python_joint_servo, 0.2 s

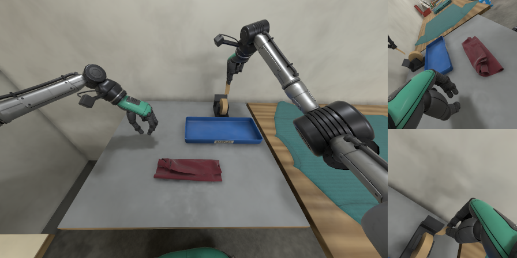R joints 87 24 -40 58 36 -82 23, 745 -252 178, 0 0 -100, 99 -14 0, 0, tips 15 40 125, 16 52 126, 6 45 63, -10 43 56, -22 42 51. L joints 93 43 -81 81 116 -74 -55, 549 119 79, -10 0 -100, 1 100 0, 14, tips 15 -32 124, 23 -61 125, 6 -62 125, -10 -40 66, -22 -39 59. Torso joints 183. Base. Camera 183 -12 430, 71 -11 -70, -12 -99 3
right.servo_j([1.514, 0.424, -0.695, 1.011, 0.630, -1.432, 0.409])
right.gripper.move(0.000)
right.move_thumb(0.015, 0.040, 0.125)
right.move_index(0.016, 0.052, 0.126)
right.move_middle(0.006, 0.045, 0.063)
right.move_ring(-0.010, 0.043, 0.056)
right.move_little(-0.022, 0.042, 0.051)
left.servo_j([1.627, 0.753, -1.412, 1.418, 2.031, -1.295, -0.963])
left.gripper.move(0.014)
left.move_thumb(0.015, -0.032, 0.124)
left.move_index(0.023, -0.061, 0.125)
left.move_middle(0.006, -0.062, 0.125)
left.move_ring(-0.010, -0.040, 0.066)
left.move_little(-0.022, -0.039, 0.059)
torso.move(0.183)
base.move(0.000, 0.000, 0.000)

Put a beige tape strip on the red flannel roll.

right.servo_j([1.509, 0.431, -0.693, 1.029, 0.631, -1.438, 0.414])
right.move_thumb(0.016, 0.055, 0.120)
right.move_index(0.019, 0.039, 0.120)
right.move_middle(0.006, 0.044, 0.063)
right.move_little(-0.021, 0.041, 0.052)
left.servo_j([1.628, 0.759, -1.412, 1.429, 2.030, -1.293, -0.958])
left.gripper.move(0.015)
left.move_index(0.023, -0.062, 0.125)
left.move_ring(-0.010, -0.041, 0.066)
left.move_little(-0.021, -0.039, 0.059)
base.move(-0.032, 0.009, -0.062)
